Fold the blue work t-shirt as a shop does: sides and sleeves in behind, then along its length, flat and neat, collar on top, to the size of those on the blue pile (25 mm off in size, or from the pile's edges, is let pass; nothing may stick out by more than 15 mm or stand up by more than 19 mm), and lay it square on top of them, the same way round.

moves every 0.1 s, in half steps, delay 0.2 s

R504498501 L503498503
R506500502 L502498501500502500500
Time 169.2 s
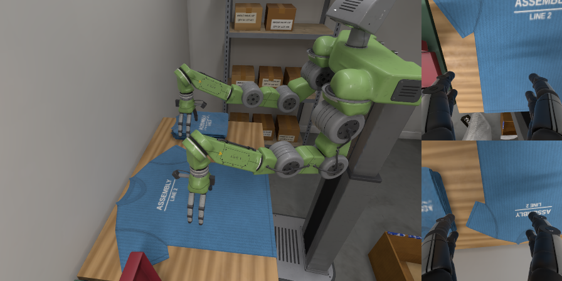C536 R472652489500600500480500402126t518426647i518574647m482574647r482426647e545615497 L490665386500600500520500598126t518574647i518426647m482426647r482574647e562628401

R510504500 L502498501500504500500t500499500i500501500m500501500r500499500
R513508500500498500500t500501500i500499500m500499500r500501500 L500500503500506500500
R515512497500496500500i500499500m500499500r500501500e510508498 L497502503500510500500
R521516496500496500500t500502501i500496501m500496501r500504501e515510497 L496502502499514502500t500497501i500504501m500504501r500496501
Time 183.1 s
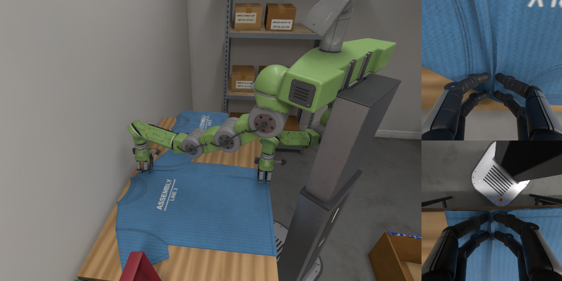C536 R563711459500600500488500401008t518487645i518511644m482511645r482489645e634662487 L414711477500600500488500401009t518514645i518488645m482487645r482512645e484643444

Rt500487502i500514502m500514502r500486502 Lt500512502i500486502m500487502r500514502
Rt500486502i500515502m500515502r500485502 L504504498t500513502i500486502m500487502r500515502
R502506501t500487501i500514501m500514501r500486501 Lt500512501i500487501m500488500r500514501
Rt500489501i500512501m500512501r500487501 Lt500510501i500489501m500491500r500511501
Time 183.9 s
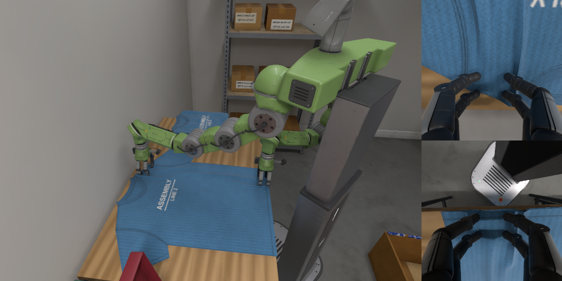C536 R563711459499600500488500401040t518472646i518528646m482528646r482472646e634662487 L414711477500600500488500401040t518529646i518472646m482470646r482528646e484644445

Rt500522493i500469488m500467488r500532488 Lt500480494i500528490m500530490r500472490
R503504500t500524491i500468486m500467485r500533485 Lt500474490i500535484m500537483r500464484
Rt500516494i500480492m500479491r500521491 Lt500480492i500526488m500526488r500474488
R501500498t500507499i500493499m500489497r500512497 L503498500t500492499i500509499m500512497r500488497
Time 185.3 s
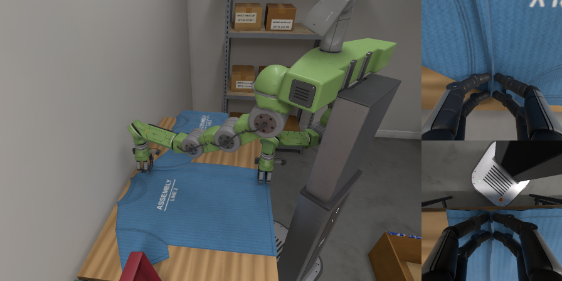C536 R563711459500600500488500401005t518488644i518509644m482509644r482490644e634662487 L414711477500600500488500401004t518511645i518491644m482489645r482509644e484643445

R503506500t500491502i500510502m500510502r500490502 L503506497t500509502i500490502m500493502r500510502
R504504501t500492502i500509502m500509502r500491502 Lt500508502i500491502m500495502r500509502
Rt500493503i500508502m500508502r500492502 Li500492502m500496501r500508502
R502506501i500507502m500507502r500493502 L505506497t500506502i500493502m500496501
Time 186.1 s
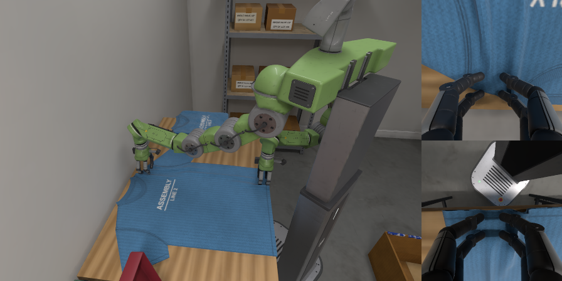C536 R563711459500600500488500401024t518480646i518520646m482520646r482481646e634662487 L414711477500600500488500401022t518519646i518481646m482482646r482518646e484643444

R503502500t500518492i500476487m500475486r500525486 Lt500485493i500520490m500522489r500478489
Rt500514494i500480490m500478488r500522488 Lt500488495i500516493m500519492r500481492
R503502500t500513495i500482492m500480490r500520490 Lt500489496i500514494m500516493r500484493
R503504500t500511496i500485493m500483492r500518492 L503502500t500491497i500511495m500514494r500486494
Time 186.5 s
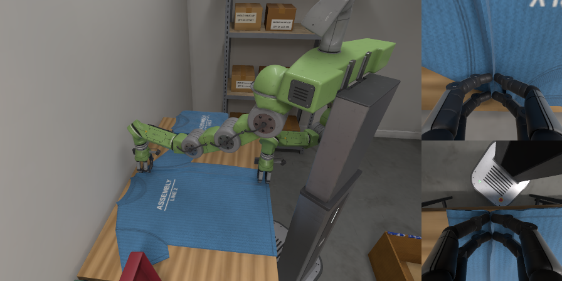C536 R563712459500600500488500401000t518491642i518506641m482507642r482492642e634662487 L414711477500600500488500401000t518510643i518494642m482492642r482508642e484644444

R503506500t500508497i500488495m500486494r500514494 Lt500494499i500507498m500509497r500491497
Rt500506498i500492497m500490496r500510496 Lt500497500i500503500m500505499r500495499
R503506500t500511496i500484493m500482492r500518492 Lt500492497i500510496m500512495r500488495
Rt500513494i500482491m500480490r500520490
R503506500t500518491i500476486m500474485r500526485 Lt500485493i500519490m500521489r500479489
R503504500t500519490i500474484m500472483r500528483 Lt500480489i500526484m500528483r500472483
Rt500520490 L503502500t500479488i500527483m500529482r500471482
Rm500471483r500529483 Lr500470482
R503506500 Lm500529482
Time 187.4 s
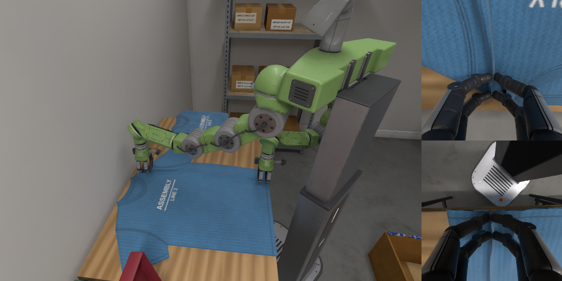C536 R563711459500600500488500401000t518491644i518506643m482508644r482492643e634662487 L415711477500600500488500401000t518509645i518494643m482493644r482508644e484643445

Ri500473484
Rt500520489m500471482
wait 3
R503504500
R503500500r500529482 L503498500
R503490500e500486500 L503488500e500484500
R503474500e500470500 L503472500e500468500
R503460500e500460500 L501456498e500458500
R503450500e498456499 L504448498e500458500
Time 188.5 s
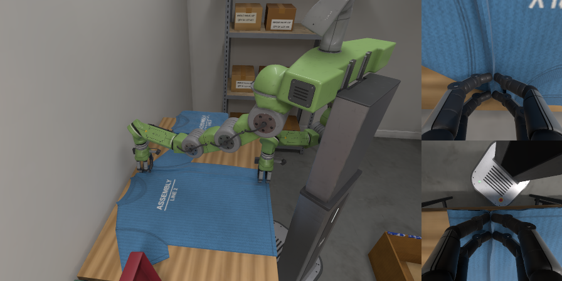C536 R563710459500600500488500401000t518491644i518506643m482508644r482492644e634661487 L415710477500600500488500401000t518509645i518494643m482493644r482508644e484643444

R503448500e497454497 L503444500e499456502
R503454500e498458499 L503452500e499456502
R503460500e498460499 L503460500e499456502
R500460500e498460499 L503460500e499456502
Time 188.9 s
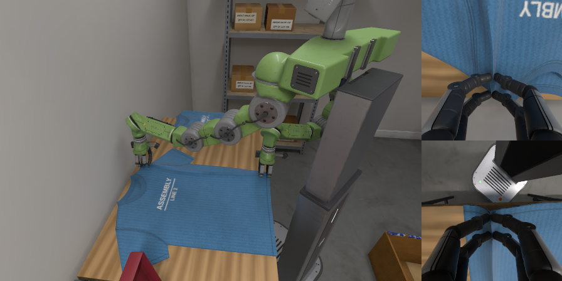C536 R563700459500600500488500401000t518491644i518506643m482508644r482492644e634651487 L414700477500600500488500401000t518509645i518494643m482493644r482508644e485634444

R503458500e498458499 L503456500e499456502
R503458500e500458500 L503456500e499456502
R503460500e498458499 L503456500e499456502
R503458500e498458499 L503454500e499456502
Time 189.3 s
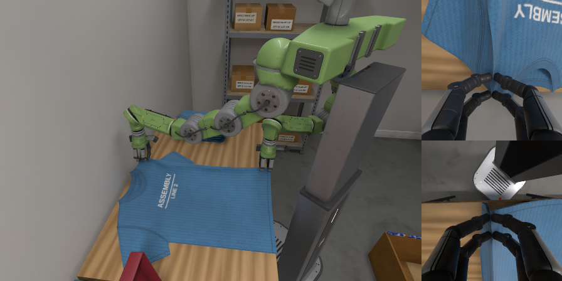C536 R563691459500600500488500401000t518491644i518506643m482508644r482492644e634642487 L414691477500600500488500401000t518509645i518494643m482493644r482508644e485624444

R503458500e500458500 L503456500e499456502
R503460500e500460500 L503460500e499456502
R503468500e500462500 L503466500e499456502
R503480500e500472500 L503478500e499466502
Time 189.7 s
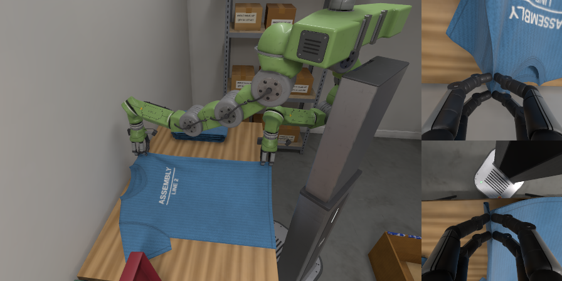C536 R563680459500600500488500401000t518491644i518506643m482508644r482492644e634630487 L414680477500600500488500401000t518509645i518494643m482493644r482508644e485613444

hold
hold
L503496500
hold
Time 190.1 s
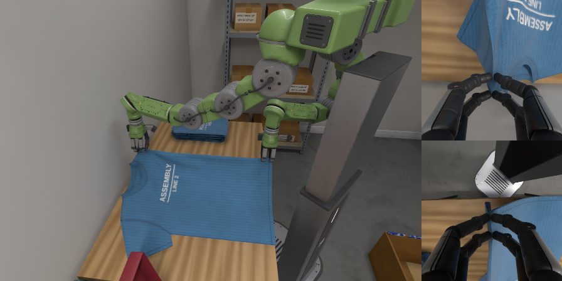C536 R563677459500600500488500401000t518491644i518506643m482508644r482492644e634627487 L414677477500600500488500401000t518509645i518494643m482493644r482508644e484609444

hold
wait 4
R505496504 L501494498
R505494507503498500500 L501492498503500500500
R505492509 L503488497503498500500
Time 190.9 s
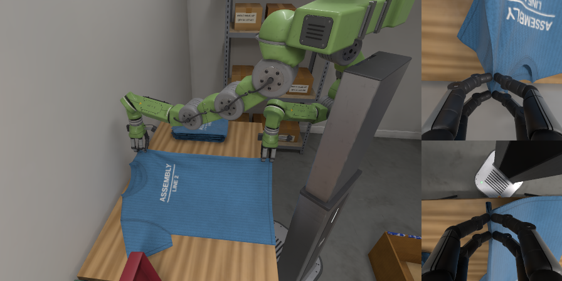C536 R563677459500600500488500401000t518491644i518506643m482508644r482492644e634627487 L414677477500600500488500401000t518509645i518494643m482493644r482508644e485609444

R504488514504496498500 L502486494503496500500
R504484521506494499500 L502484494506496499500
R504482524507494501500 L502480494506496499500
R504478527508494499500 L501476493506494499500
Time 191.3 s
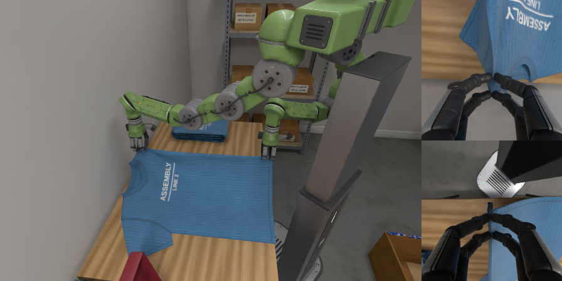C536 R564675462501600502490502401000t518491644i518506643m482508644r482493644e635626487 L414675477500600502490502401000t518509645i518494643m482493644r482508644e485609443

R505476532508494499500 L501474493508492499500
R502472538510492500500 L501470493510490500500
R503470541511490499500 L503468490511490499500
R502466545513488500500 L502464488511490499500
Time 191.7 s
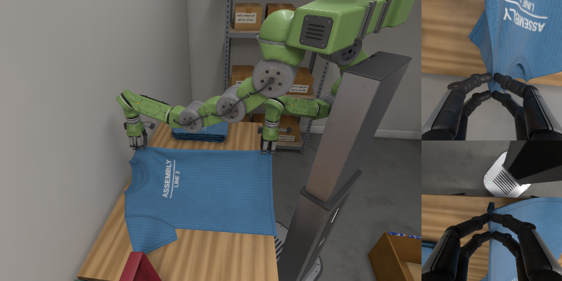C536 R564671468501600507495507400000t518491644i518506643m482508644r482493644e636623486 L414671475500600507494507400000t518509645i518494643m482493644r482508644e485611441

R501464550514488501500e505486494 L502462488513488500500
R501464552516488500500e504490493 L503462490513488500500e503502490
R501464552516488500500e501490493 L503460490514488499500e504508483
R498462553514488501500e502492491 L503460490516488500500e498508490
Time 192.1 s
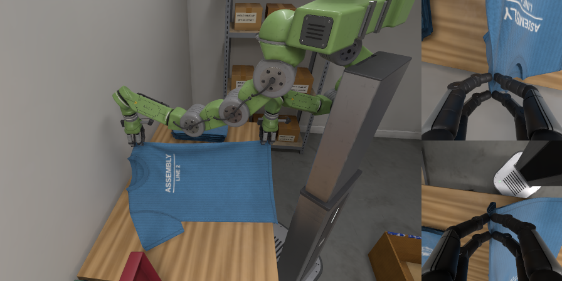C536 R563663478499599516503516401000t518491644i518506643m482508644r482493644e637619485 L413663473499599516503516401000t518509645i518494643m482493644r482508644e486612437

R496460556516488503500e499494492 L503460490514488501500e505510484
R496462559517486501500e499498492 L506460489514486501500e508508484
R496462559519486502500e498502490 L508460491516486503500
R493462562517486504500e495508491 L506460492516486503500
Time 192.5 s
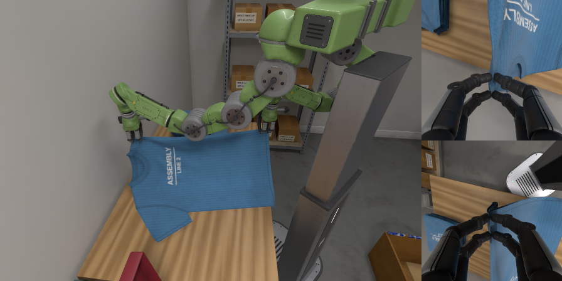C536 R562655491497597526512526404000t518491644i518506643m482508644r482493644e638617483 L414655471496596526512527404000t518509645i518494643m482493644r482508644e487614433

R492460563517486504500i500473483e492512488 L506460492517486501500
R491460562517488504500 L506458492517486504500
R491460562519488505500 L509458492517486504500
R489458561519486505500e486512491 L511458493517488504500
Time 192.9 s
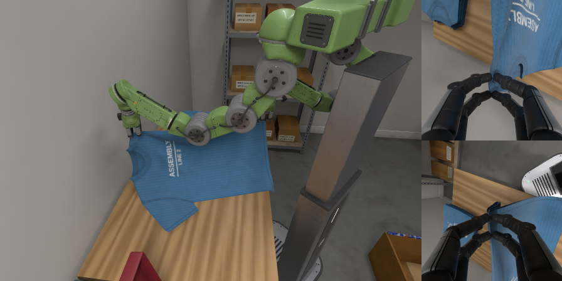C536 R560647505491593537522538410000t519491644i518506643m482508644r482492644e637618481 L414646470491592537521538410000t518509645i518494643m482493644r482507644e490617429

R489456558519486505500e481514492 L511456493516488505500
R490454556516488505500e490510497 L512454492515488504500e516500487
R489452555515488507500e480508496 L512452492515488504500
R487452554515486507500e477508499 L512450492516488505500
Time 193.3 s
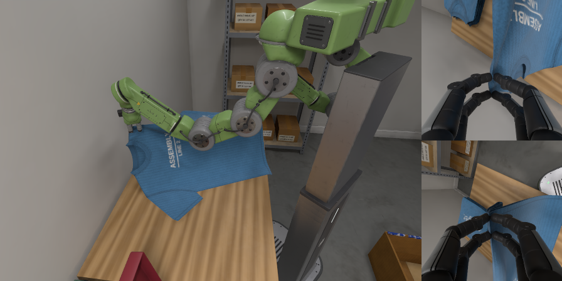C536 R557637519484587547529550418000t519491644i518506643m482508644r482492644e634620479 L416637469483586547528550418000t518509645i518494643m482493644r482507644e493619426

R487450551518486507500e476506501 L515450491515488507500
R488446550516488508500e475502503 L515446491513488506500
R488446550515488507500m500471482e473500504 L516446490513488506500e504500495
R486444548515488507500 L515444491513488506500
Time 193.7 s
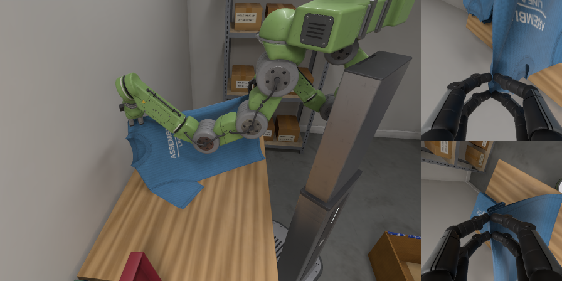C536 R553627531475580554535560428000t519491644i518506643m482507644r482492644e629621478 L418626467474580555533560428000t518509644i518494643m482493644r482507644e497620423

R486444545514488509500 L516446493512488507500
R487442544514490509500r500530482 L515442494512488507500
R490442541512490507500 L517442495512490507500
R491442536511490509500 L517440495512492507500
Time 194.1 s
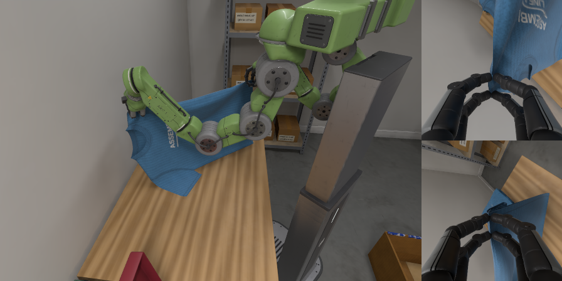C536 R549614542465573559537569438000t519491644i518506643m482507644r482492644e622621480 L420614465465573559537569437000t518509644i518494643m482493644r482507644e499620421

R491442534511490509500 L517440495511492506500
R491440534511492506500 L515440497508492506500
R490442531509492505500 L514442499508492506500
R493444528508492506500 L514444499509492505500
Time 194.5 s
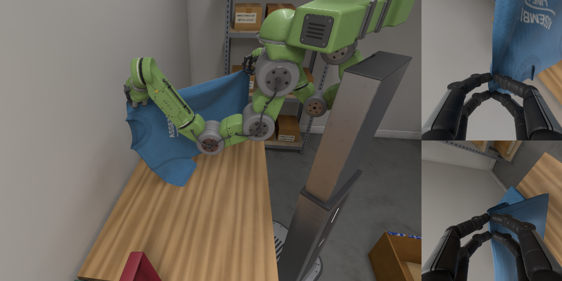C536 R546602551457566562538575446000t519491644i518506643m482507644r482492644e615619484 L423601464457565562537576446000t518509644i518494643m482492644r482507644e500619420

R494446526508494506500 L514446499507494504500
R495448522508496506500 L514448499506496505500
R496452517505496507500 L511450499506496505500
R497456516505496507500r500530481e474488528 L511454499505494504500
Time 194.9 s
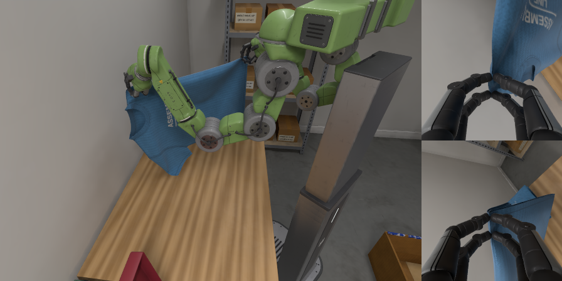C536 R543589557451560563538580453000t519491644i518506643m482507644r482492644e608615490 L425589464451560563537580453000t518509644i518494643m482492644r482507644e499615420

R497458516506496505500 L511458499505496504500
R497464513505496504500 L510462500505498504500
R500466510503496503500 L507464501503498503500
R501470508503498503500e482486522 L508470499503496503500
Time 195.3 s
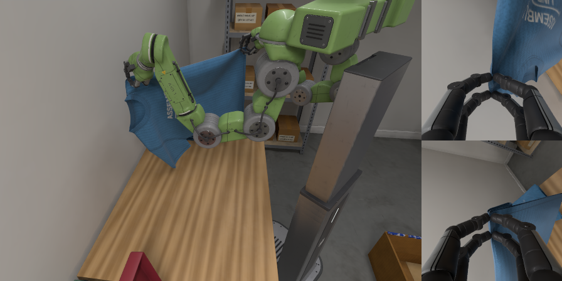C536 R541580561447556563536583457000t519491644i518506643m482507644r482492644e603611496 L427579464447556563536583457000t518509644i518494643m482492644r482507644e497612420

R502472507503498503500e481492523 L507474498
R501478506e484494520 L506476499
R502480504502498501500e490492512 L506478499502498501500
R503486503502498501500e495494509 L506484499
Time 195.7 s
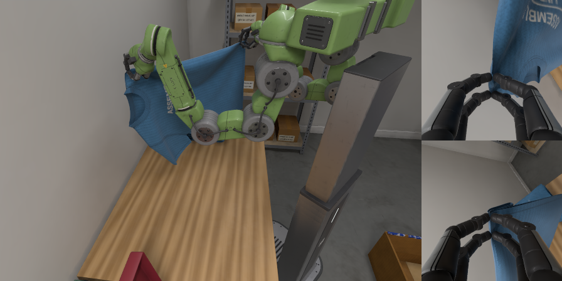C536 R540573563444554563536584460000t519491644i518506643m482507644r482492644e600608500 L428573464444554563536584460000t518509644i518494643m482492644r482507644e496608421

R503488503e496496505 L506488499500500503500
Re497498503
hold
hold
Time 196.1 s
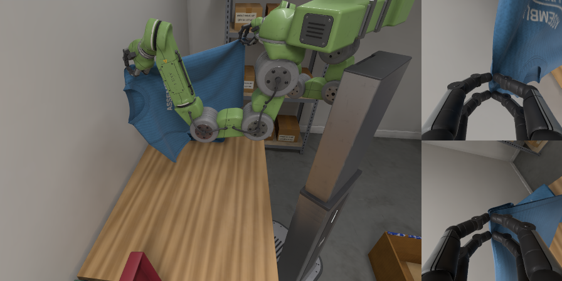C536 R540570564444553563536585461000t519491644i518506643m482507644r482492644e598607502 L428570464443553563535585460000t518509644i518494643m482492644r482507644e495606421

hold
hold
R506498499
hold
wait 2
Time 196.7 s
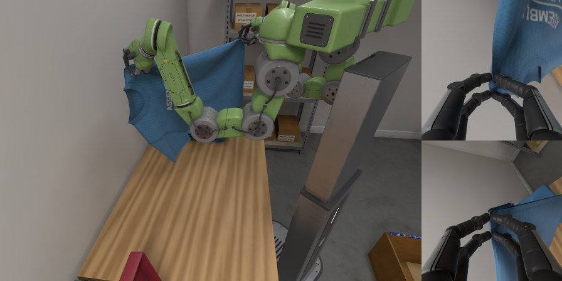C536 R540570564444553563535585461000t519491644i518506643m482507644r482492644e598606502 L428570464443553563535585460000t518509644i518494643m482492644r482507644e495606421

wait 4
B499498506
B497493517
B495488530
B493485541
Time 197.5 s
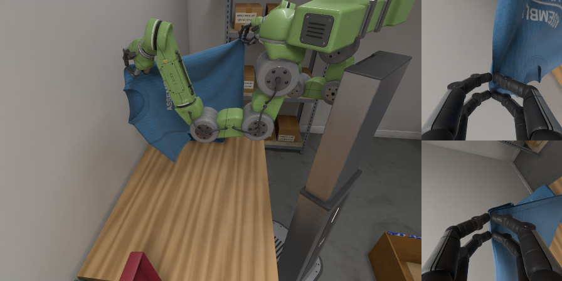C536 R538570564443553562536585461000t519491644i518506643m482507644r482492644e598606503 L428570462443553562536585460000t518509644i518494643m482492644r482507644e497606419

B491481551
B490477560
R506498499 B489474567
B489473571
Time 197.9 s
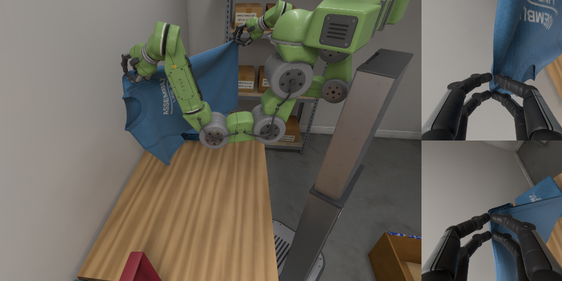C536 R531570559436553556540585465000t519491644i518506643m482507644r482492644e597606505 L432570445436553555540585465000t518509644i518494643m482492644r482507644e505606411

B489472574
B488471575
B488471574
B489473571
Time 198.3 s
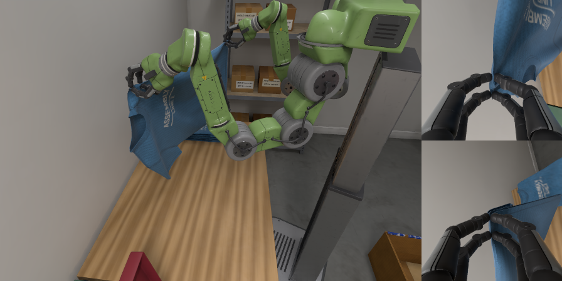C536 R518569546426553541547585475000t519491644i518506643m482507644r482492644e593606508 L446569415425553540546585474000t518509644i518494643m482492644r482507644e523606396

B490475566
B491478559
B492481550
B493485540
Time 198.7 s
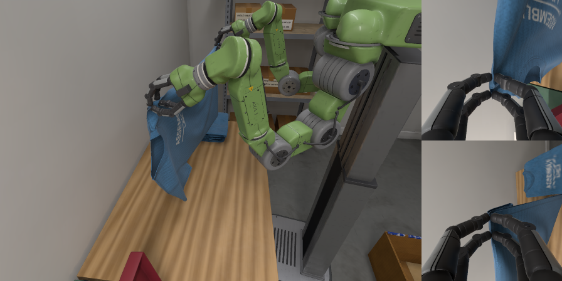C536 R506569530418553522551585487000t519491645i518506643m482507644r482492644e588606511 L468569385418553521551585486000t518509644i518494643m482492644r482507644e550606385

B495489528
B497494516
hold
hold
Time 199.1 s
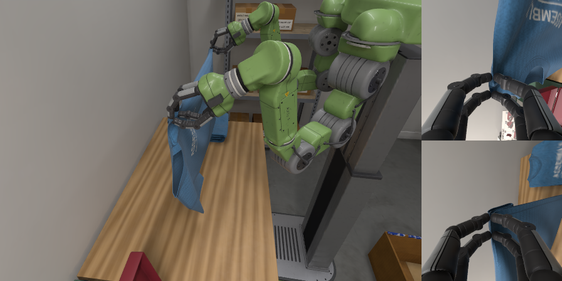C536 R502570522416553513552585492000t519491644i518506643m482507644r482492644e586606511 L479569374416553513552585491000t518509644i518494643m482492644r482507644e558606383

hold
hold
L506496502
hold
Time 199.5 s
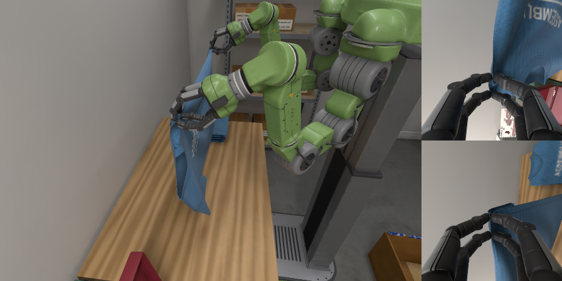C536 R502570521416553512553585493000t519491644i518506643m482507644r482492644e586606511 L480570372416553512552585492000t518509644i518494643m482492644r482507644e560606383

hold
hold
hold
hold
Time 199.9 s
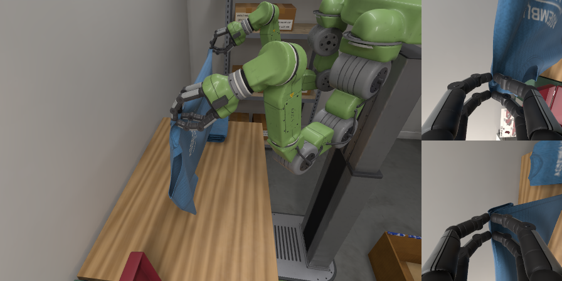C536 R502569521416553512552585493000t519491644i518506643m482507644r482492644e586606511 L481569373416553512552585492000t518509644i518494643m482492644r482507644e560606382

hold
hold
hold
hold
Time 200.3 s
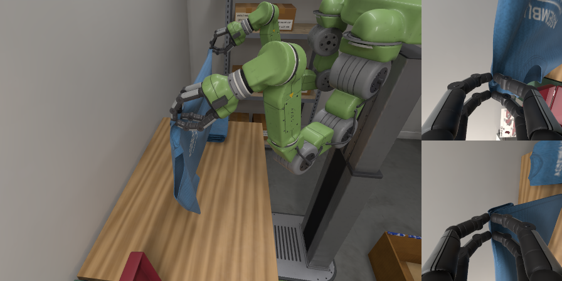C536 R502570521416553512553585493000t519491644i518506643m482507644r482492644e586606511 L480570373416553512552585492000t518509644i518494643m482492644r482507644e560606383

hold
hold
hold
hold
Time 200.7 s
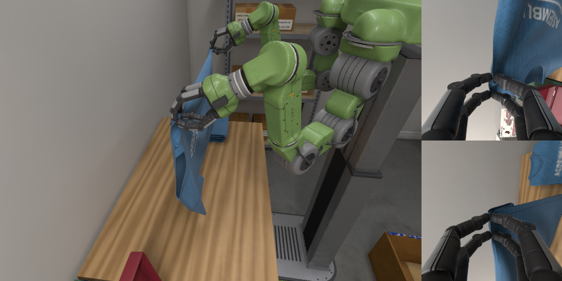C536 R502570521416553512552585493000t519491644i518506643m482507644r482492644e586606511 L481569373416553512552585492000t518509644i518494643m482492644r482507644e560606383

hold
hold
hold
hold
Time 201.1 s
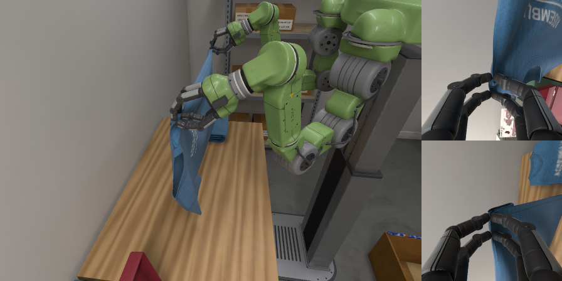C536 R502570521416553512553585493000t519491644i518506643m482507644r482492644e586606511 L480569373416553512552585492000t518509644i518494643m482492644r482507644e560606383

hold
hold
hold
hold
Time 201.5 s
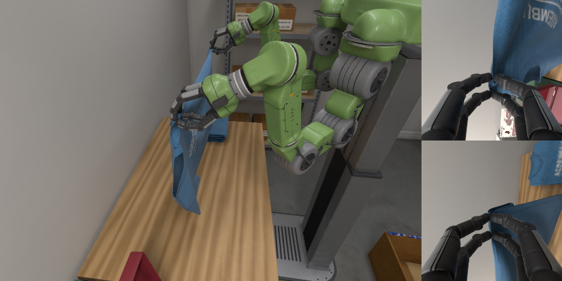C536 R502570521416553512553585493000t519491644i518506643m482507644r482492644e586606511 L480569373416553512552585492000t518509644i518494643m482492644r482507644e560606383

hold
hold
hold
hold
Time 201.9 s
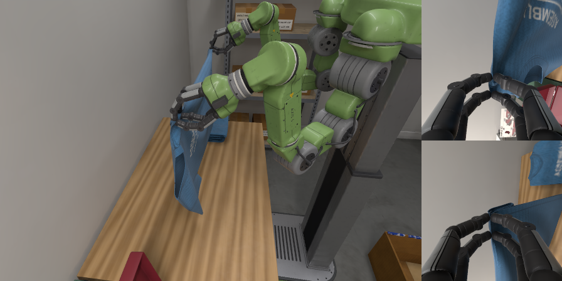C536 R502570521416553512553585493000t519491644i518506643m482507644r482492644e586606511 L480569373416553512552585492000t518509644i518494643m482492644r482507644e560606383

hold
hold
hold
hold
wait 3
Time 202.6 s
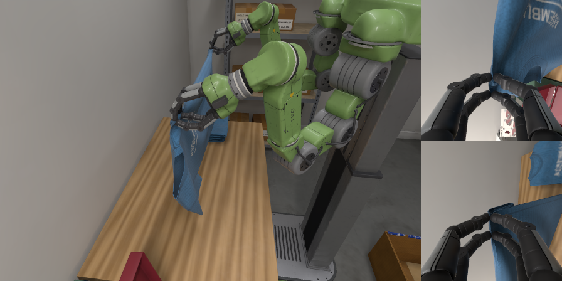C536 R502570521416553512553585493000t519491644i518506643m482507644r482492644e586606511 L480569373416553512552585492000t518509644i518494643m482492644r482507644e560606383

hold
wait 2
R497498503 L497498503
R490498502 L490498502
R480498502 L482498503
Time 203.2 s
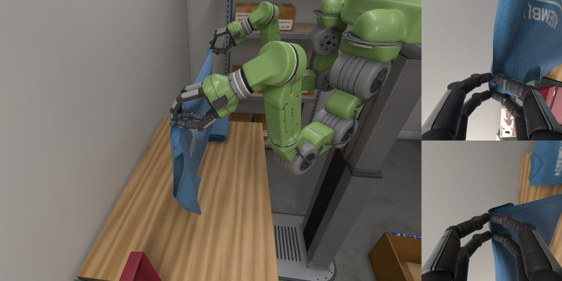C536 R502570521416553512553585493000t519491644i518506643m482507644r482492644e586606511 L480569373416553512552585492000t518509644i518494643m482492644r482507644e560606383

R472496503 L475498503
R463496504 L466496501
R458496504 L459496503502498501500
R451496504 L453496503
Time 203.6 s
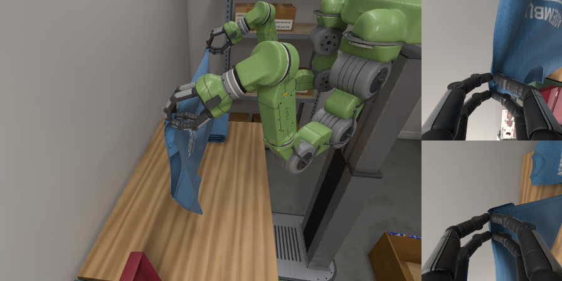C536 R497569521416553512553585493000t519491644i518506643m482507644r482492644e583605511 L476569373416553512553585492000t518509644i518494643m482492644r482507644e557605383

R443496503 L447494505
R437496505500498503500t500521489i500473483 L439494505
R430498507 L434496505
R422498506 L427496505
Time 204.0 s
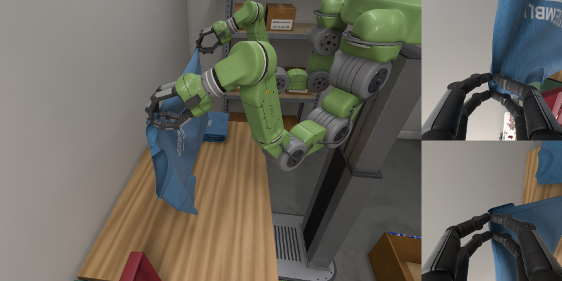C536 R485569522416554512553584493000t519491644i518506643m482507644r482492644e575603512 L465569373416553512553585493000t518509644i518494643m482492644r482507644e551603383

R418496505i500472483m500470482 L421496505
R415496506 L421496505
R417498507499498502500t500521488 L422496504499498502500
R421498505r500531481 L424496505
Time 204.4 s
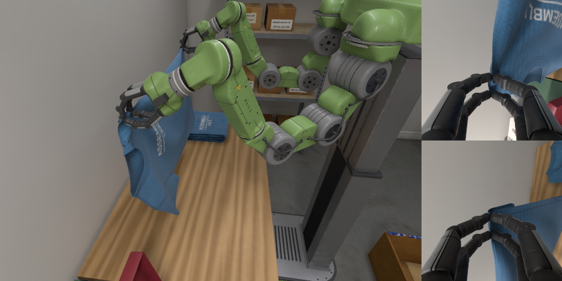C536 R467569523416553511553585493000t519491645i518506643m482507644r482493644e564598512 L448569374416553512553584493000t518509644i518494643m482492644r482507644e542597384

R425498506 L428498506500498503500
R432500507 L435500507
R438502506 L441500506
R444504506 L447502505
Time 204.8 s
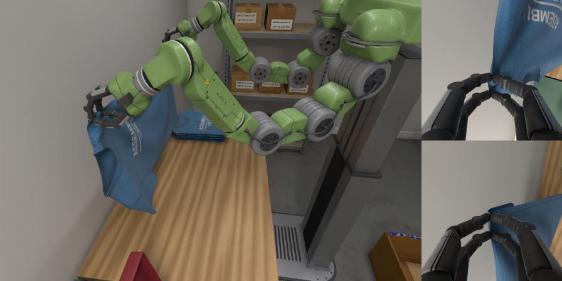C536 R448569523416554510554584493000t519491645i518506643m482507644r482492645e554591513 L430569374416554512553584493000t518509644i518494643m482492644r482507644e534589386

R451506506 L452504505500498503500
R457506506 L459506503
R462506505 L463504504499498502500
R468506505 L469504503
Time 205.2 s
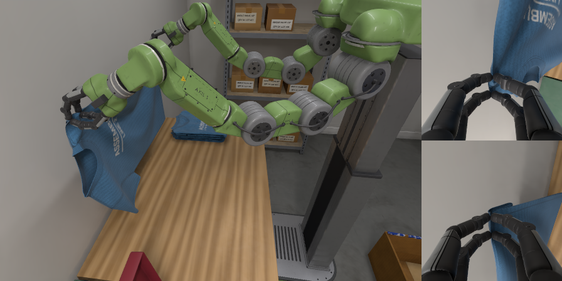C536 R435570524416554510553584493000t519491645i518506643m482507644r482493645e547585513 L416570375416553511553585493000t518509644i518494643m482492644r482507644e529582387

R472506506 L475502505
R478504505 L481502505
R483502505502498501500 L485500503
R489502504 L490500502
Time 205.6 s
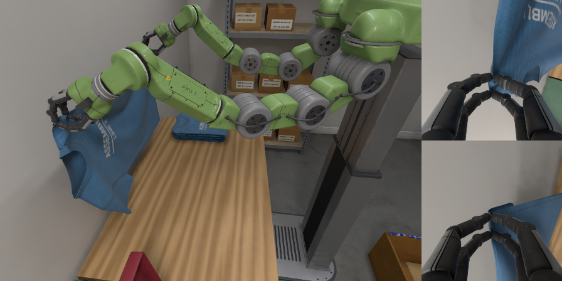C536 R426572524416553510553584493000t519491645i518506643m482507644r482492645e543581514 L408572376416553511553585493000t518509644i518494643m482493644r482507644e526577388

R495500503 L495500503
R500500503 L499498502
hold
hold
